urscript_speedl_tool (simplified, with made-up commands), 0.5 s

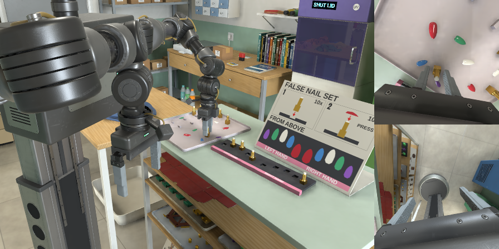R -105 392 612, 0 100 0, -49 0 -87, 110. L 85 608 1309, 0 100 0, 47 0 88, 34. Base. Camera 1489, 0 40 92, 100 1 0

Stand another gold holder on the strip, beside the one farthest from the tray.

right: speedl(in_tool([0.000, 0.000, 0.000, 0.00, 0.00, 0.00]), a=5)
right: rq_move(0)
left: speedl(in_tool([-0.001, -0.001, 0.004, 0.01, -0.01, 0.00]), a=5)
left: rq_move(234)
set_base([0.000, 0.000, 0.000])
